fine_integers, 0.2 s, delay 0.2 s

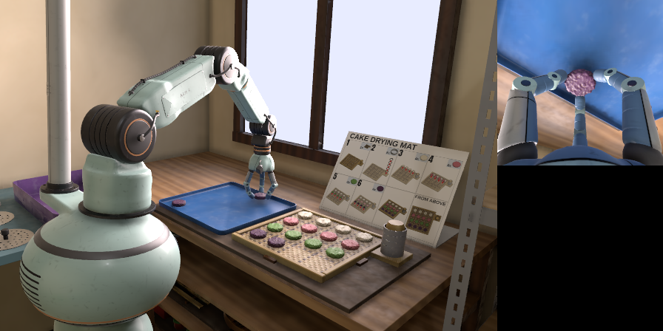R 600 163 846, 0 0 -100, -18 98 0, 46, tips 0 -31 147, 27 15 147, -27 16 146. Base. Camera -440 -858 1349, 67 70 -26, 73 -69 2
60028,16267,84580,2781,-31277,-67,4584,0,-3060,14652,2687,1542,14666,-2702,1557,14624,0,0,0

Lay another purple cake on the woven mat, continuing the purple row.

60026,16263,87153,2782,-31262,-65,3091,0,-2223,14408,1594,926,14268,-1554,912,14203,-7,-2,0
